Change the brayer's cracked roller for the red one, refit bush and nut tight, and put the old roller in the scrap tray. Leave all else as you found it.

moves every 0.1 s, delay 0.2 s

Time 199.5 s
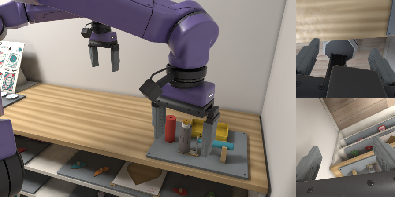C524 R516566350500600500419500558094e436489342 L460563464500600500581500442094e386519426

hold
R500498500 L500497500
R500492500e500492500 L500491500e500492500
R500483500e500483500 L500483500e500483500
R500473500e499475500 L500474500e500475500
R499466500e499472499 L499467500e501473500
R499467500e499471499 L500467499e501473500
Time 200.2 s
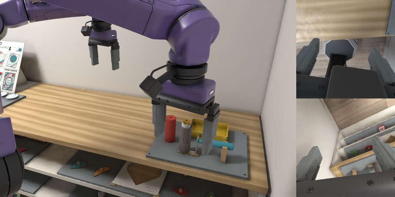C524 R516564350500600500419500558094e435487342 L460561464500600500581500442094e386517426

R500469500e499471499 L500469500e501472500
R500471500e500471500 L500471500e501472500
R500471500e500471500 L500471500e500472500
R500472500e500472500 L500472500e500472500
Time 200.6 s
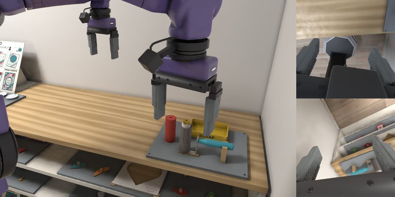C524 R516554350500600500419500558094e435478341 L460550464500600500581500442094e387508426

R500474500e500472500 L500474500e500471500
R500479500e502473501 L499479500e498470500
R500487500e502481501 L500487500e499479500
R500494500
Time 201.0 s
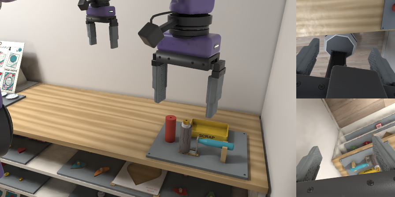C524 R516545350500600500419500558094e435468341 L460541464500600500581500442094e387499426

hold
hold
hold
hold
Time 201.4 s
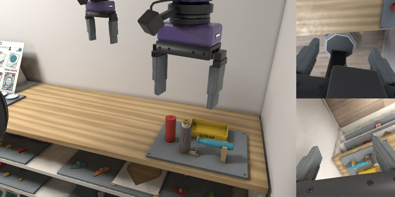C524 R516541350500600500419500558094e436464342 L460538464500600500581500442094e386494426

B503500504
B515500515
B531501531
R502501506 L501503506 B544502546
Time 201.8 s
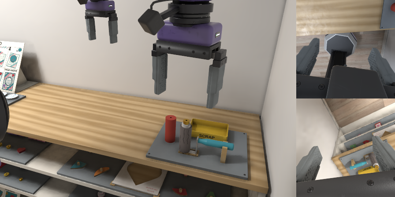C524 R516541351500600500418500558094e436464342 L460538465500600500582500442094e386494427

R503502511 B550502552
L499503508 B549502550
R498499501 B540502541
L497496494 B525501526
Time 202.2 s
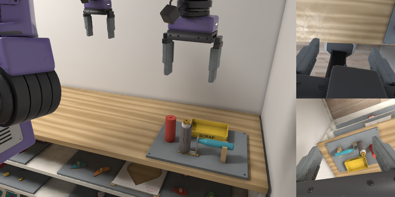C524 R524542386499600500412500547094e444464362 L453539491500600499588500453094e385493441

hold
R498498489 L500495490
hold
hold
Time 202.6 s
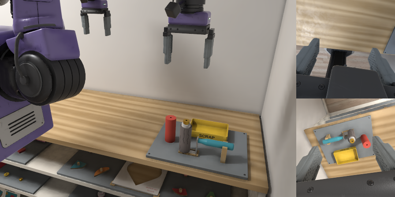C524 R525542404500600499409500541094e448464378 L447539504500600499591500459094e382493451

hold
hold
hold
hold
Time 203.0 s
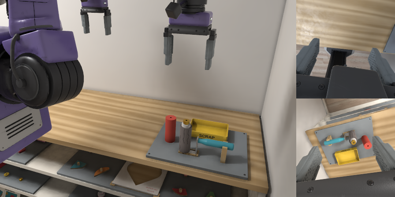C524 R525541402500600500409500541094e448464377 L448538503500600499591500459094e383494450

hold
hold
L500501501
hold
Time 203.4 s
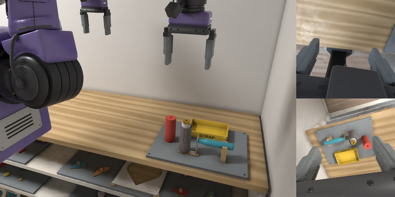C524 R525541401500600500409500541094e448464377 L448538502500600500591500459094e383494451

hold
R501510504500508500500
R503522511500516500500 L500499499
R505537520500523500500
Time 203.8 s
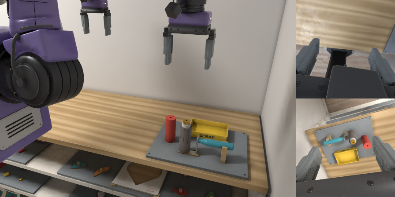C524 R525541402500600500409500541094e448464377 L448538502500600499591500459094e383494450

R508548528500526500500
R509555532500527500500e521518539
R509559532500526500500e523522541
R509559532500526499500
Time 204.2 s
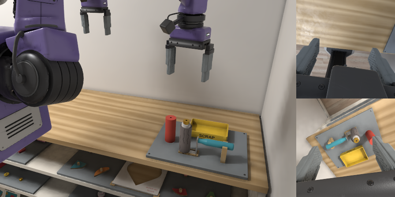C524 R527553408499600500422500562094e451466384 L448538502500600500591500459094e383494450

R508559532501526499500
R508559533501526499500
R507557533501526499500
R506551527501526499500e518531530
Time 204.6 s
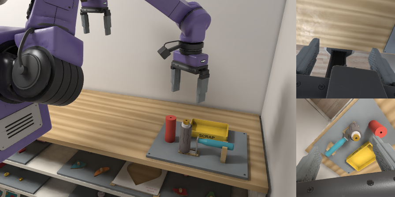C524 R530572418499600499443500582094e459474397 L448538502500600500591500459094e383494450

R504541520501525500500e512527524
R503526511501518500500e507518515
Re503509507
R500504501500504499500
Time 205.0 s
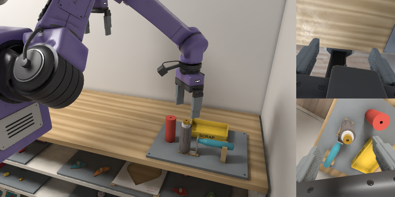C524 R532588427499600500469500595094e466483407 L448538502500600500591500459094e383494450

hold
hold
hold
R500512500500508500460
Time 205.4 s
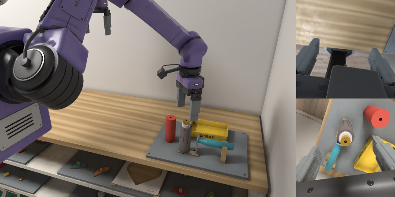C524 R533590427500600500474500597094e466486409 L448538502500600500591500459094e383494451

R501523499500516500460
R501529499500523500460
R501525499500528500482
R501516500501538500500
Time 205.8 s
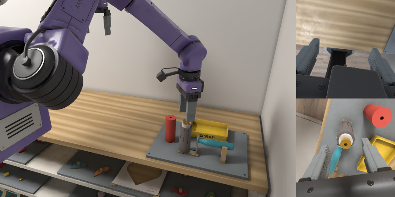C524 R533594427500600500484500599049e467487410 L448538502500600500591500459094e383494451

R500507500501550500500
R500502500500559500500e499503503
R499500499500564500500
R500500500500565500500e500499500
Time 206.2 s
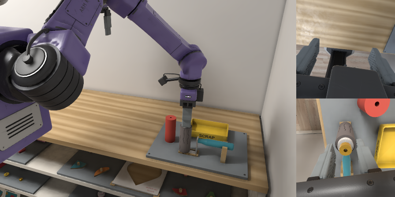C524 R533600427500600501528500596040e469491413 L448538502500600500591500459094e383494451

R500500500500566500500
R500499500500565500500e500499499
R500499500500565500500
R500499500500565500500e499500500
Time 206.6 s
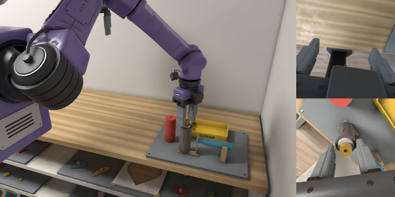C524 R533600426500600500585500553040e468492414 L448538502500600500591500459094e383494451

R500500500500566500500e501498498
R500500500500566500500
R500500500500566500500
R500499500500566500500
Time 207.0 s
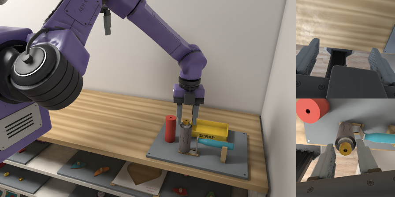C524 R532600426500600500598500483040e468492414 L448538502500600500591500459094e383494451

R500499500500562500500
R499500500500545500500
hold
hold
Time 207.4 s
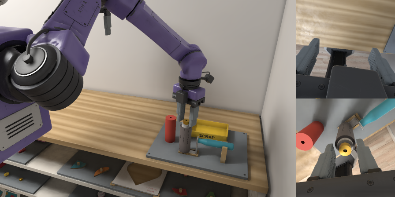C524 R532599426500600500563500422040e467493414 L448538502500600500591500459094e383494451

hold
hold
hold
R500499500500500500460
hold
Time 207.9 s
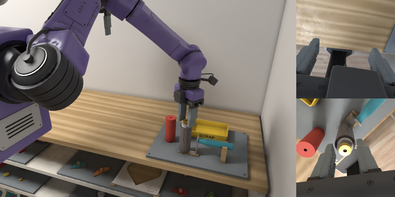C524 R532600426500600500551500414040e467494415 L448538502500600500591500459094e383494451

hold
hold
R500500500500488500500e499501501
R500500500500466500500
